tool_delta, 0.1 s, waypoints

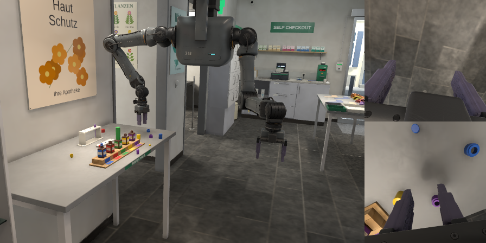R -257 498 1944, 0 100 0, 62 0 78, 40. L 399 448 1217, 0 100 0, -96 0 29, 94. Base. Camera 1473, 1 24 97, 100 -3 0

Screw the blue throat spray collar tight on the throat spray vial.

R524570523500500495500 L499500500 B500500500
